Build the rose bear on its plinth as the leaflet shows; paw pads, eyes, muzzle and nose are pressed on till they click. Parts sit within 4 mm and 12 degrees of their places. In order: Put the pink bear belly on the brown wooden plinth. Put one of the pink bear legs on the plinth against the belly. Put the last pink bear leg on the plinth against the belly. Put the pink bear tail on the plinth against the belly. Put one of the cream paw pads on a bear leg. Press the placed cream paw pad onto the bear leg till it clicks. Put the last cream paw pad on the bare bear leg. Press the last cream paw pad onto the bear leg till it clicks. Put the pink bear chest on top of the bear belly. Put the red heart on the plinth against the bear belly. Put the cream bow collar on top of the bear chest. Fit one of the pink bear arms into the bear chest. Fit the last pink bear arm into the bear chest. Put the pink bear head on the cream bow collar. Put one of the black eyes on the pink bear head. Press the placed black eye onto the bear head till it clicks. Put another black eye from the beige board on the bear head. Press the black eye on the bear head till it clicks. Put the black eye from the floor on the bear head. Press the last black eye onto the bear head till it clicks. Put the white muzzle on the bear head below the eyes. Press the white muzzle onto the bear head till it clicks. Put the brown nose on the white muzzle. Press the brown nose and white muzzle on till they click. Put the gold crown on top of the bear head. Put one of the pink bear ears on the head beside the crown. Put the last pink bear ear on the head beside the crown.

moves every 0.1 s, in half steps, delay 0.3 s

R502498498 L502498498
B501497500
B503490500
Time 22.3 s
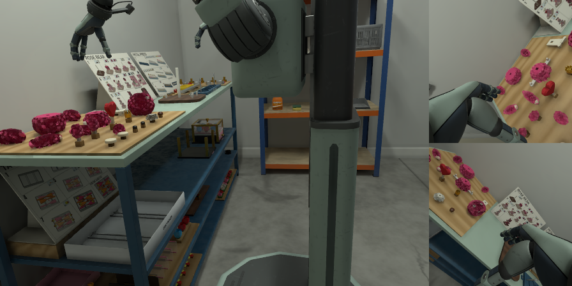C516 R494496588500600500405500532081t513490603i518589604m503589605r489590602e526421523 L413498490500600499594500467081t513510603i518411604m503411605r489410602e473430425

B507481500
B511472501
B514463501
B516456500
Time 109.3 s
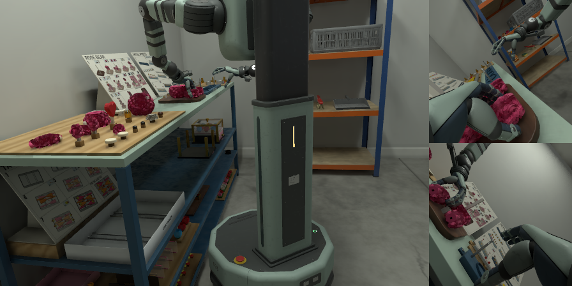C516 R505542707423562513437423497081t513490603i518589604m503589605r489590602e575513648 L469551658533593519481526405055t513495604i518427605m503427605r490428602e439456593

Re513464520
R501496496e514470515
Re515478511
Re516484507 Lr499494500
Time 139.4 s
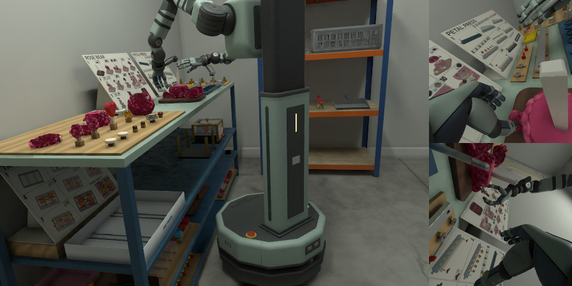C516 R454525732414542528456465418081t513490603i518589604m503589605r489590602e550488702 L430540678522595520560503420039t513487604i518435606m503435605r490435602e463438632

R540480506 L488418474e522456471
R541482507498498500500 L482434463498498500500
R541484509497500503500 L477452450498496502500
R541488509495500503500 L469470435497494503500
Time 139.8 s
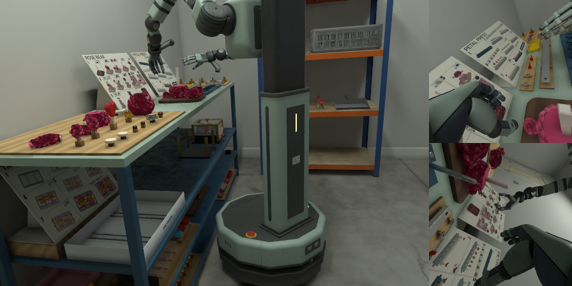C516 R462520734414542528456465418081t513490603i518589604m503589605r489590602e555476707 L428520675522596519560502420039t513487604i518435606m503435605r490435602e468425625

R541490509495500503500 L463484424495494503500
R541492509493500504500e535514511 L455494418495492503500e486496485
R539494512491500504500e541522511 L453498416495490505500e475496471
R542498513489500506500e539528510 L455498416495492505500e469494460
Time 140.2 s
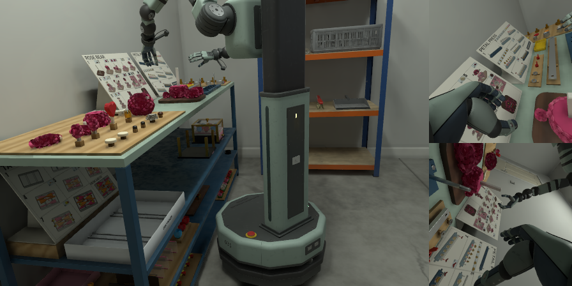C516 R471517737413541526457461419081t513490603i518589604m503589605r489590602e561473709 L422511663520596518563502422038t512486604i518435606m503435605r490435602e470417617

R543500511489500506500e536532506 L455496416495492505500e471496463
R543500511489500506500e536532504 L455498416495490505500e473500469
R543500511489502506500e538532504 L455500418495490503500
R543500511489502506500e533532501 L455500418493492504500
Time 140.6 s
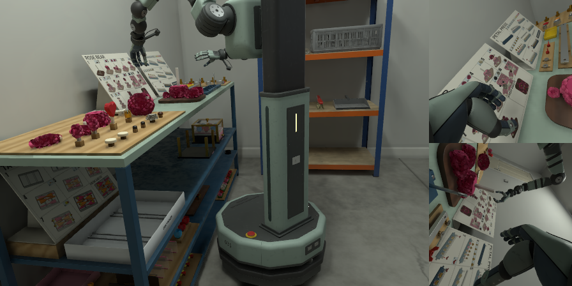C516 R480517740411540524458453422081t513490603i518589604m503589605r489590602e569475712 L412510644515598515568501426038t512486604i518435606m503435605r490435602e465415610

R543500509489500506500e534536499 L455498416493492506500
R543500511489500506500e534538497 L455498416495492505500
R543502511487502507500e530540496 L455502416495492505500
R541500511487502507500e525540492 L451504419495494505500
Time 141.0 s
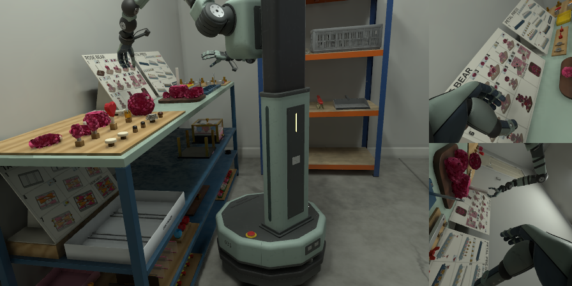C516 R489517743410538521460445427081t513490603i518589604m503589605r489590602e578481713 L402510626511599512573500431038t512486604i518435606m503435605r490435602e459415602

R541500509489500506500e525540491 L449506419497494503500
R541502509489500506500e525538491 L448510419497494503500
R541502509489502506500e525536491 L445510418495496505500
R543498509490502508500e524534489 L448508419495496505500
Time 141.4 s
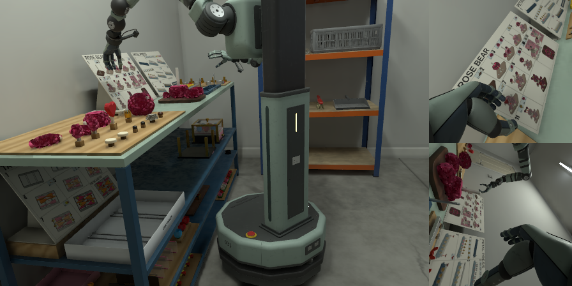C516 R499517746408535518462436433081t513490603i518589604m503589605r489590602e585488712 L391511607507599509576500435038t512486604i518435606m503435605r490435602e453417593

R543498509490500508500e521534485 L450508423495494503500
R543500511489500506500e515536484 L448510423495494503500
R543500511489500506500e507536484 L448510421497496505500
R544500513489500506500e503536485 L448510421497496505500
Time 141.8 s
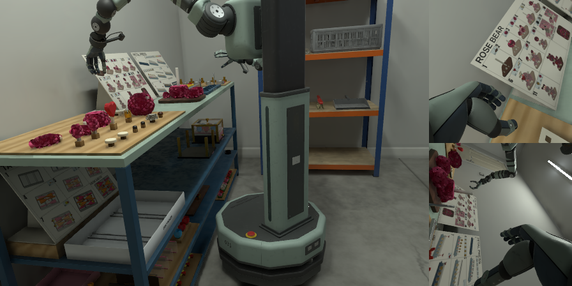C516 R508518749406532516466429438081t513490603i518589604m503589605r489590602e592495710 L379513589504600506578500438038t512486604i518435606m503435605r490435602e445423583

R541500511489502506500e501532485 L450508423495494505500
R535500509491502506500e504524489 L459506435
R528498508493500506500 L467504450497496503500
R522498505495500503500 L476504464
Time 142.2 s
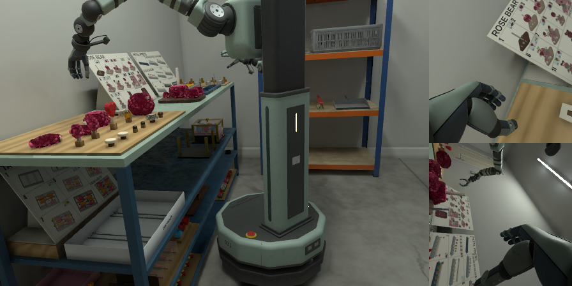C516 R517518752405529513469423445081t513490603i518589604m503589605r489590602e595503706 L367516572502600502581500441038t512486604i518435606m503435605r490435602e438431571

R515500503497500503500 L484502475498498502500
R511498502497500503500 L490500482
R508498500 L493498487
L498498492
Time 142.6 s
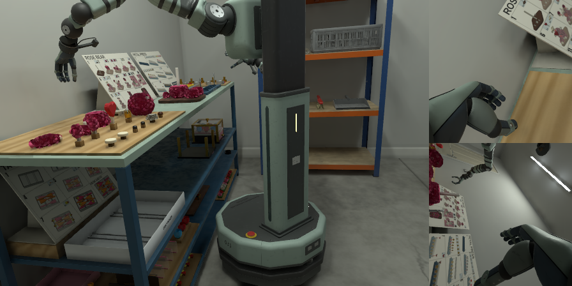C516 R522518754404526512471419449081t513490603i518589604m503589605r489590602e596507704 L360518561500600500582500443038t512486604i518435606m503435605r490435602e435439563

hold
hold
hold
hold
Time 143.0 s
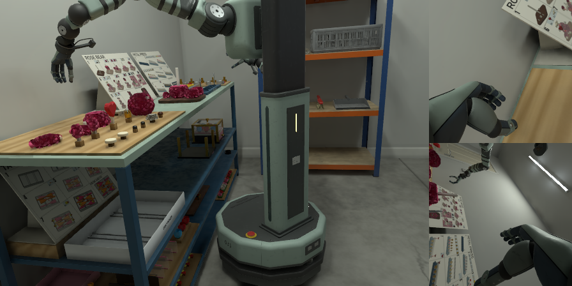C516 R523518754404526512472418450081t513490603i518589604m503589605r489590602e596508704 L358518559500600500582500443038t512486604i518435606m503435605r490435602e435441560

hold
R500498500 L502496502
hold
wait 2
B498499504
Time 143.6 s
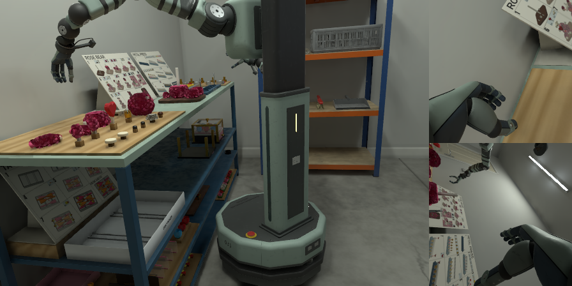C516 R523518755404526512472418450081t513490603i518589604m503589605r489590602e596508704 L358517559500600500582501443038t512486604i518435606m503435605r490435602e435441560

B491495515
B481490531
L509494494 B472485547
B465481558
B462479564
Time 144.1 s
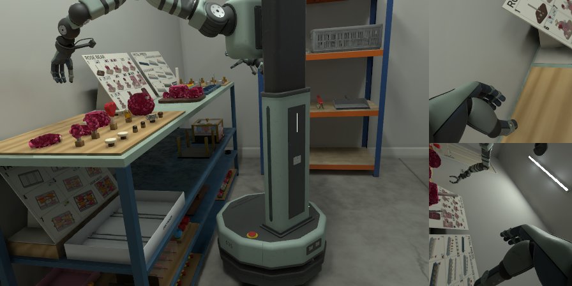C516 R521519754404526510473418450081t513490603i518589604m503589605r489590602e595508704 L360518555500600500583500445038t512486604i518435606m503435605r490435602e437441557

B461478566
B462479564
B466481557
B473485546
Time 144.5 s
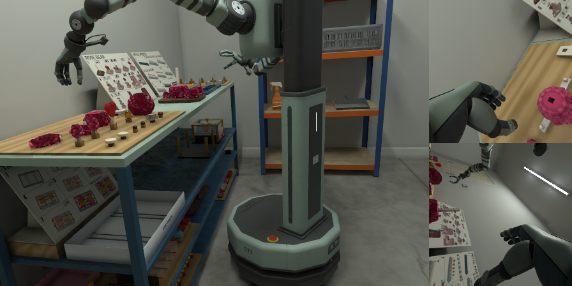C516 R511518739403525494482418446081t513490603i518589604m503589605r489590602e592508703 L385517516499600500591501460038t512486604i518435606m503435605r490435602e460441531

B482490532
B491495516
hold
hold
